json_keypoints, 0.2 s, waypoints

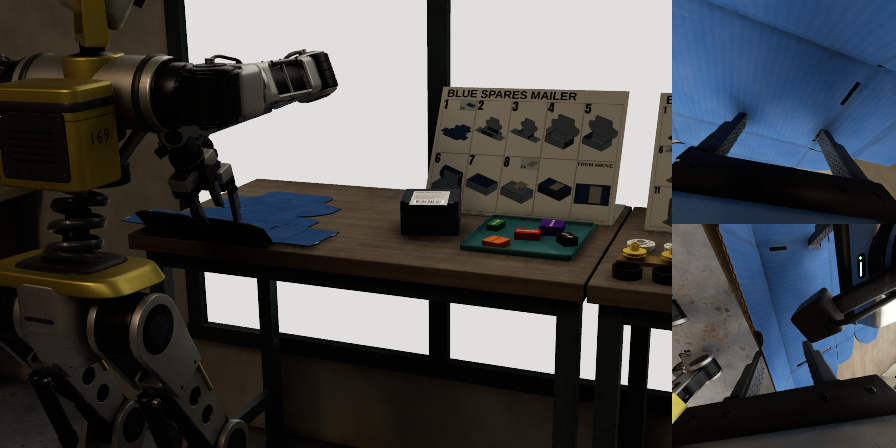R 361 2 65, 44 -4 -90, 89 -8 44, 51. L 490 74 18, 27 0 -96, 0 100 0, 99. Base. Camera -1204 -1031 541, 87 41 -27, 42 -91 -3
{"right": {"points": [308.3, 7.0, 172.5, 329.5, 4.7, 49.2, 393.0, -0.7, 80.7]}, "left": {"points": [457.1, 73.5, 133.5, 489.2, 133.3, 18.0, 489.8, 13.9, 18.0]}, "base": [0.0, 0.0, 0.000]}

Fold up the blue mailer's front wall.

{"right": {"points": [343.7, 5.2, 182.0, 343.2, 4.9, 57.0, 410.3, -1.4, 76.4]}, "left": {"points": [456.0, 74.7, 128.0, 487.0, 135.0, 12.2, 486.9, 15.0, 11.9]}, "base": [-0.1, 0.0, 0.000]}
